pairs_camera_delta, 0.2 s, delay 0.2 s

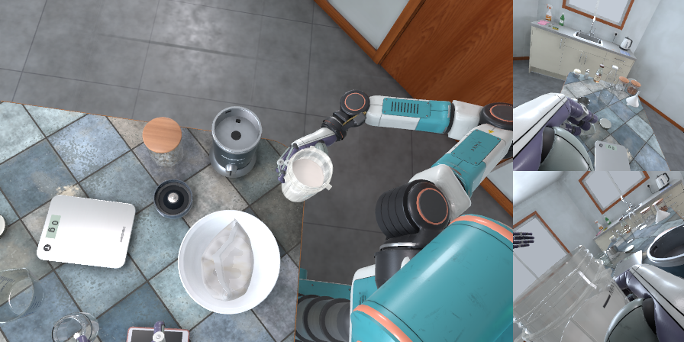R 108 21 959, -14 99 -9, -99 -15 -6, 82, tips 14 -1 123, 20 101 120, 3 92 123, -13 92 120, -28 102 97. L -202 248 612, -13 -60 79, 99 -17 4, 93, tips 15 10 122, 21 -103 119, 4 -105 123, -13 -106 119, -28 -101 98. Camera 2013, 11 -32 -94

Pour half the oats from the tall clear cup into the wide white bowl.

R: position x=+1 y=-1 z=-5 rotation rx=+0.1 ry=+0.0 rz=+0.0 grip=-15 thumb thumb_x=+6 thumb_y=+48 thumb_z=-9 index index_x=+0 index_y=-19 index_z=+3 middle middle_x=+1 middle_y=-14 middle_z=-1 ring ring_x=+0 ring_y=-3 ring_z=+0 little little_x=+0 little_y=+0 little_z=+0 | L: position x=+1 y=-1 z=-4 rotation rx=+0.0 ry=-0.1 rz=+0.0
